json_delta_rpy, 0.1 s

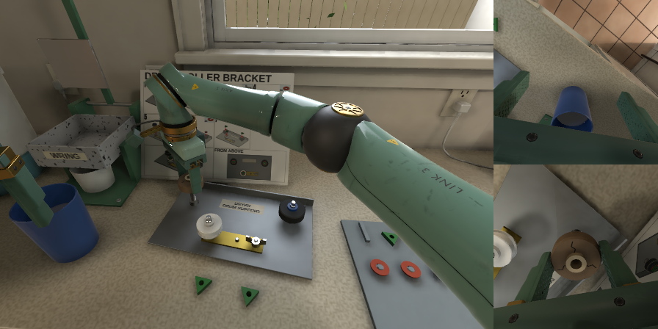R 603 -27 983, 0 0 -100, 94 35 0, 57. L 417 202 1125, 0 0 -100, 0 100 0, 110. Base. Head -18 36. Camera 176 -27 1324, 77 -25 -59, -31 -95 0

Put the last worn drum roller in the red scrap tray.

{"right": {"position": {"x": -0.3, "y": -0.2, "z": 0.6}, "grip": 0.42}}
